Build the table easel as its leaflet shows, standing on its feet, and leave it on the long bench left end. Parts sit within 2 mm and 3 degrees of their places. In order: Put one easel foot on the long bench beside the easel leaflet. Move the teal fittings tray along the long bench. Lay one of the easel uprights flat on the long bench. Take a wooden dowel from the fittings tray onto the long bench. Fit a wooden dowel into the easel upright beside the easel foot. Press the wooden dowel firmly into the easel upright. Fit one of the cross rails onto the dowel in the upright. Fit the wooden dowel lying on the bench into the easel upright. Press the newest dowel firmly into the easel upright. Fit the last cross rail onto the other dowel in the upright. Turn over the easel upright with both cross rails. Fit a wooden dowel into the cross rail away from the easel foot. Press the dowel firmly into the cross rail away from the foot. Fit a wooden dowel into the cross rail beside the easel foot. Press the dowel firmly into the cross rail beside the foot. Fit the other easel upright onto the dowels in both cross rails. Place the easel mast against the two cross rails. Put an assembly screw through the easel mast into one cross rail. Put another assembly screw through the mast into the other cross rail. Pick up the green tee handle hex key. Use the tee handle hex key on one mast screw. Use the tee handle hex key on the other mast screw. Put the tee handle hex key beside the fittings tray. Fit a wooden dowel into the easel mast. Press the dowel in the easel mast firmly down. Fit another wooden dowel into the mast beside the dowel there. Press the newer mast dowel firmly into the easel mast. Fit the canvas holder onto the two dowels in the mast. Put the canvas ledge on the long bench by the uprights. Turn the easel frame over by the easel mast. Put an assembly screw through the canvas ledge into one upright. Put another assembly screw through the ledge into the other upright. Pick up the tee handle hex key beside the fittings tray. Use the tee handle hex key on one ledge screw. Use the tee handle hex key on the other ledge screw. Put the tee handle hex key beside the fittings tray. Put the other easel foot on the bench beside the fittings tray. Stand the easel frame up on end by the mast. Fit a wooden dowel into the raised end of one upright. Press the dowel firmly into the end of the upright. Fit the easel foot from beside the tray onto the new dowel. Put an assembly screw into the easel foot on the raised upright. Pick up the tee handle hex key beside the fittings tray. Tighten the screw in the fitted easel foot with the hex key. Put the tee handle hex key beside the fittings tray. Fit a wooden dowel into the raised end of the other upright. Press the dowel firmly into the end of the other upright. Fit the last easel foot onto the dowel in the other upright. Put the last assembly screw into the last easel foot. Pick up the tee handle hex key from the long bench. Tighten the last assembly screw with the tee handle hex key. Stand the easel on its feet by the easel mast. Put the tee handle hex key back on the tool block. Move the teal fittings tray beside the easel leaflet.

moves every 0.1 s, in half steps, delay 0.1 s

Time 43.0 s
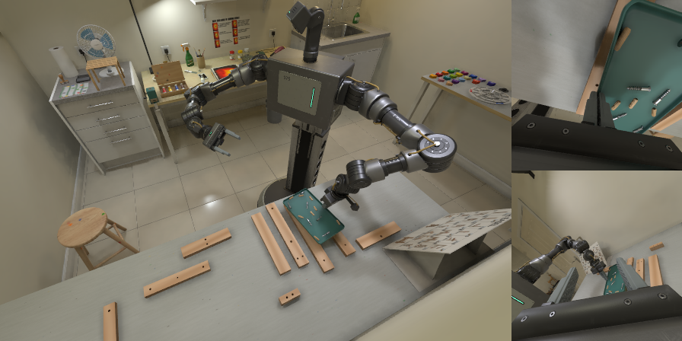C546 R475651430580501440447549430070e416656538 L575723405484597521411495454002e640626386

L499498528500534502500e479494492
L500498522500528502500
L501498516500520502500
L500498512500514502500
